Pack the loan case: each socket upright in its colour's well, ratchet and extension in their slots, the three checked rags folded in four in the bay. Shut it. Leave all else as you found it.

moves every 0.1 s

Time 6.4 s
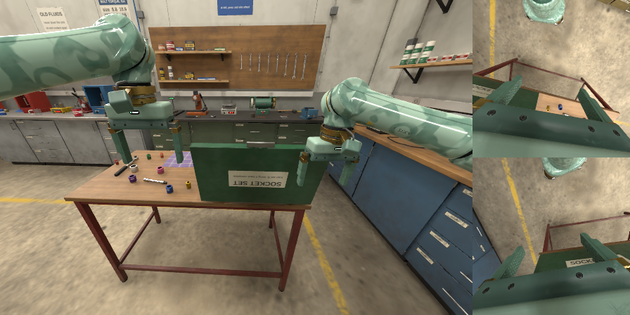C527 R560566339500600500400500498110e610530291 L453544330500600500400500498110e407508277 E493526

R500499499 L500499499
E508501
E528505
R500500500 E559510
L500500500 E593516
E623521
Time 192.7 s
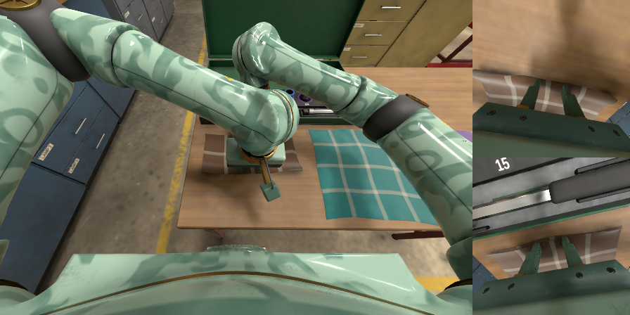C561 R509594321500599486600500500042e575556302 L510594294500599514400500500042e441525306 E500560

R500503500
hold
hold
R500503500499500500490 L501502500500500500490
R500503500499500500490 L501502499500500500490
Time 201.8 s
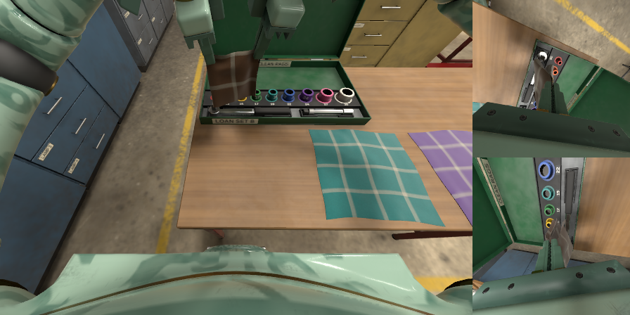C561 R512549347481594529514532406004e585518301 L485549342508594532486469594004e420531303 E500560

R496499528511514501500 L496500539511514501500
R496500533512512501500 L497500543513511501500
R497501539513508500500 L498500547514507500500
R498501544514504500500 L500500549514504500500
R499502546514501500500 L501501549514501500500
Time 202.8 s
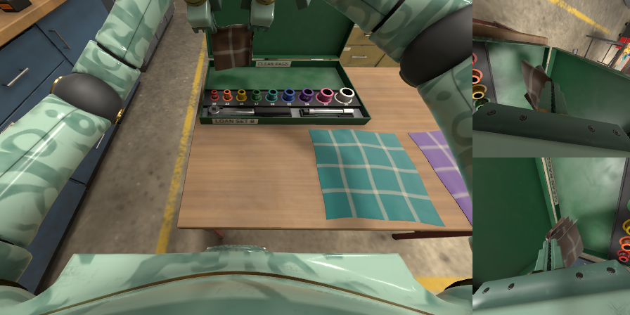C561 R510551389486574566499566425003e572527306 L483553388513575565501434576004e435548305 E500560

R501503526507500500500 L500501526508500500500
R500502516505499500500 L500499516506499500500
R500501507
L501498501502500499500
hold
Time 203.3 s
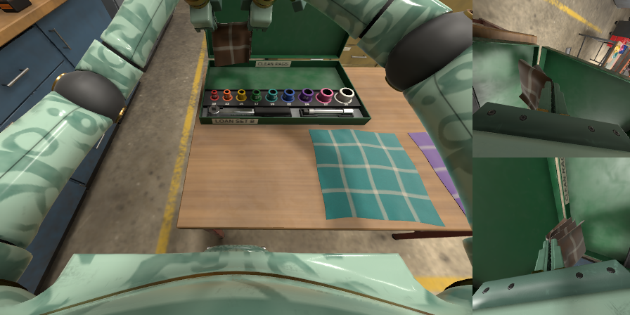C561 R510553395486570570500570429003e568529307 L483553394513571570501430571004e437547305 E500560

L500499500
hold
R501499499
hold
hold
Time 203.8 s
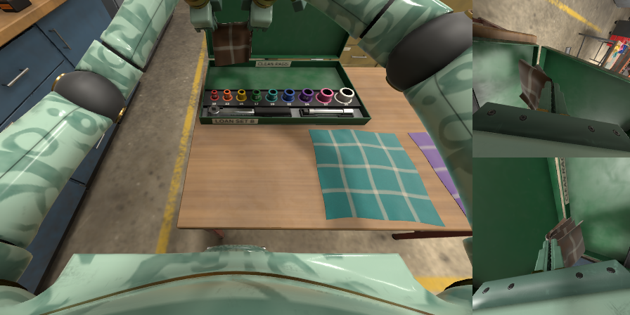C561 R510553395486570570500570429003e568529307 L483553395513570570500430571004e437547305 E500560

R500499499 L501498499
hold
hold
hold
hold
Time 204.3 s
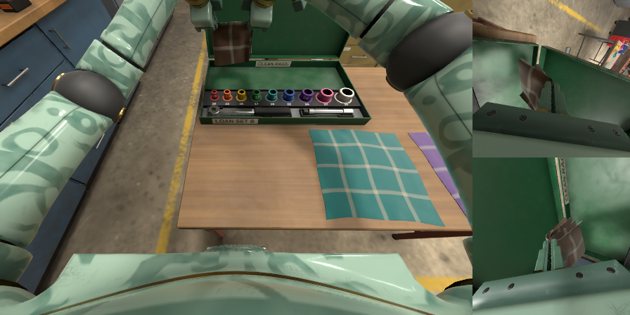C561 R510553395486570570500570429003e568529307 L483553395513570570500430571004e437547305 E500560

hold
hold
hold
hold
hold
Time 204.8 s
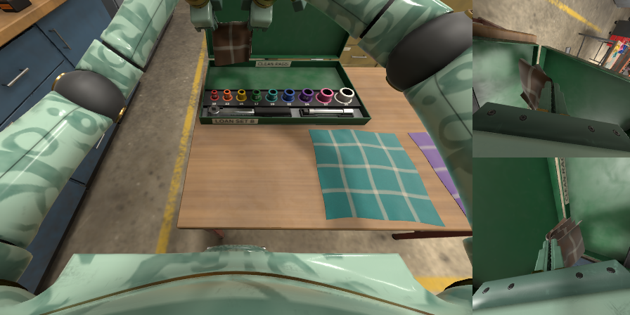C561 R510553395486570570500570429003e568529307 L483553395513570570500430571004e437547305 E500560

hold
hold
hold
hold
hold
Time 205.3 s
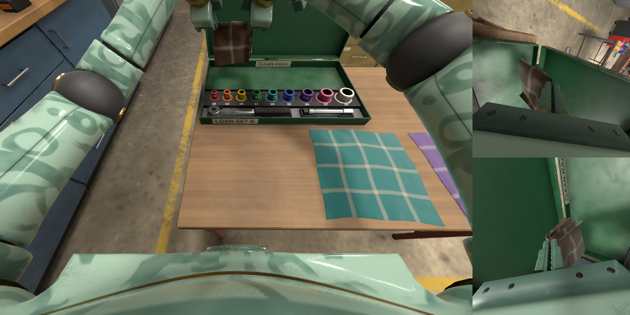C561 R510553395486570570500570429003e568529307 L483553395513570570500430571004e437547305 E500560

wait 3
R499503500 L500503501
R497508501501500500500 L500508503500500499500
R496514504 L500514505
R496518507 L499517508
R498517511 L499516511
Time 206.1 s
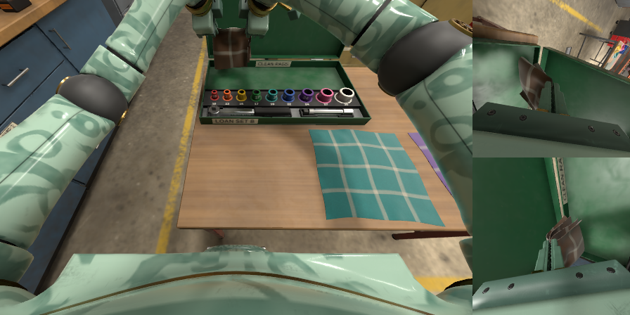C561 R509558397486570570500571429003e566532307 L483558397514570570500430571004e437549305 E500560

R500513513 L499513513
R500511509 L499510509
R500512503500500500500 L500510503
R499510495499500500500 L500508495499499500500
R499506488498500500500 L500506488498499500500
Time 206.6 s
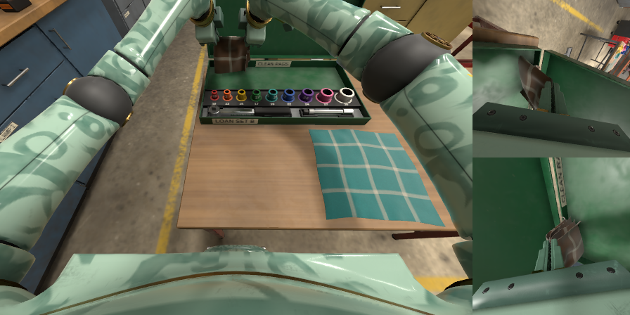C561 R509565400486571569500570429003e563535307 L483565400513571569499430572004e439550304 E500560

R500504484497500500500 L500504485498500500500
R501504483496500500500 L499503484497500500500
R501505482495500500500 L499504482495500500500
R501506480494500500500e510497499 L499505480494500500500
R501508479493500500500 L500509479492500500500
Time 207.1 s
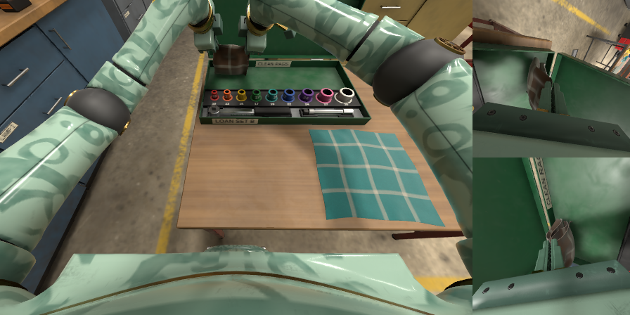C561 R509568392486575564500565424003e569536307 L483567392513575564499435576004e435555303 E500560

R500510479492500500500 L501512479491500500500
R500514480490500500500 L502514480491500500500
R499515482490500500500 L502515482490500500500
R499517483489500500500 L501517483489500500500
R500519484489500500500 L500519484489500500500
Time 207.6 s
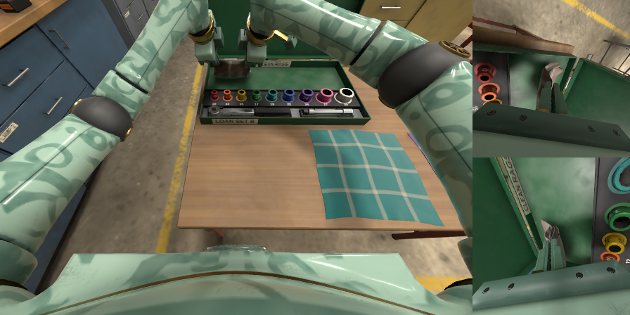C561 R509575382486585551500552414003e571538306 L483575382513585551499449586004e435558302 E500560

R500521486490500500500 L500521485490500500500
R500522488490500499500 L500522487490500500500
R500520491491500500500 L500521490491501500500
R501517493493500500500 L500519493493500500500
R501513495495500500500 L500514495495500500500
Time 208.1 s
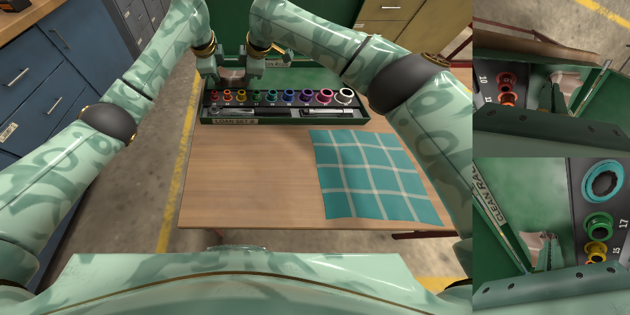C561 R509586377486592536500537407003e569541306 L483586377514592537499463593004e436561301 E500560

R500508497497500500500 L500508497497500500500
L500503499498500500500
R500500499
hold
hold
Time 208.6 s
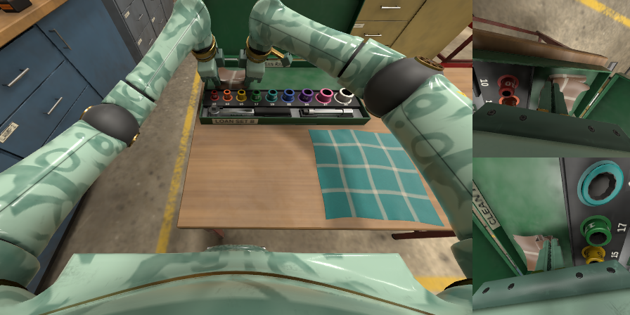C561 R509589376486593534500534406003e568542306 L483588376514593533499466594004e437561301 E500560

R499499498498500500500 L500499498499501500500
R500499497496500500500 L500500496498501500500
R500499495494500500500 L499500493495500500500
R501499492493500500500 L499500491493500501500
R501499493494500500500 L499499492494500500500
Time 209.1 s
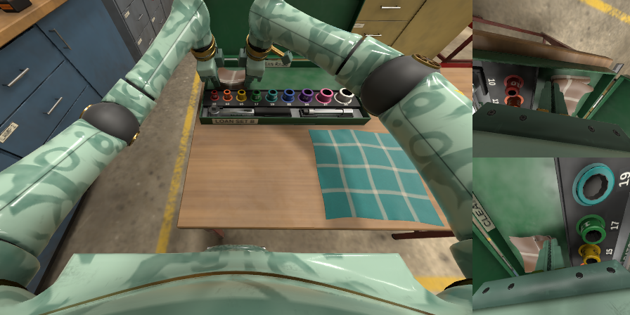C561 R509589374486595527500527404003e566542306 L483589374514595527500472596004e438560302 E500560

R500499495496500500500 L500499495496500500500
R500499497
hold
hold
hold
